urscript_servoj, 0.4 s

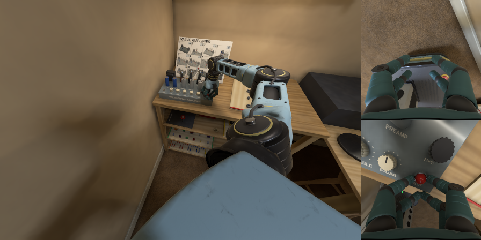R joints 54 83 -65 63 91 -79 104, 392 -642 889, 0 -1 -100, -57 -82 1, 20, tips 19 -18 131, 19 18 131, -19 5 127, -19 -6 127. L joints -1 30 -87 41 -151 13 50, 51 316 418, -10 0 -99, 98 -17 -10, 40, tips 19 28 131, 19 -28 131, -19 -28 131, -19 27 131. Torso joints 703. Base. Head -47 50. Camera 103 -58 1399, 44 -47 -77, -73 -68 0
servoj([0.9461, 1.4508, -1.1270, 1.0973, 1.5808, -1.3814, 1.8105]) # right
rq_move(210) # right
set_thumb([0.019, -0.018, 0.131]) # right
set_index([0.019, 0.018, 0.131]) # right
set_middle([-0.019, 0.005, 0.127]) # right
set_ring([-0.019, -0.006, 0.127]) # right
servoj([-0.0133, 0.5232, -1.5239, 0.7232, -2.6429, 0.2317, 0.8690]) # left
rq_move(163) # left
set_thumb([0.019, 0.028, 0.131]) # left
set_index([0.019, -0.028, 0.131]) # left
set_middle([-0.019, -0.028, 0.131]) # left
set_ring([-0.019, 0.027, 0.131]) # left
set_torso([0.703])
set_base([0.000, 0.000, 0.0000])
set_head([-0.8216, 0.8743])

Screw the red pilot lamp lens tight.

servoj([0.9506, 1.3947, -1.0858, 1.0592, 1.5419, -1.4182, 2.7780]) # right
rq_move(244) # right
set_thumb([0.019, -0.002, 0.125]) # right
set_index([0.019, -0.007, 0.120]) # right
set_middle([-0.019, -0.006, 0.120]) # right
set_ring([-0.019, 0.006, 0.121]) # right
rq_move(164) # left
set_index([0.019, -0.028, 0.132]) # left
set_middle([-0.019, -0.028, 0.132]) # left
set_ring([-0.019, 0.028, 0.132]) # left
set_base([0.000, 0.000, 0.0002])
